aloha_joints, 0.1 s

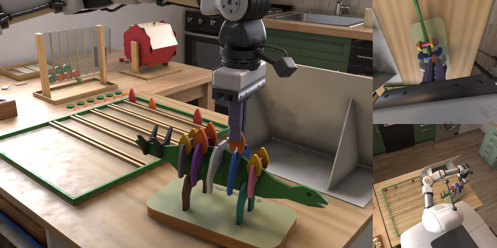R joints 18 104 95 82 75 87 -14, 539 -500 200, -1 0 -100, -100 -10 1, 5. Torso joints 649. Base. Camera -56 -838 487, 74 56 -37, 60 -80 0
[0.308, 1.817, 1.661, 1.438, 1.309, 1.516, -0.253, 0.04, 0.649, 0.000, 0.000, 0.000]

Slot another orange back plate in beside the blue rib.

[0.308, 1.810, 1.668, 1.441, 1.315, 1.507, -0.263, 0.00, 0.649, 0.000, 0.000, 0.000]
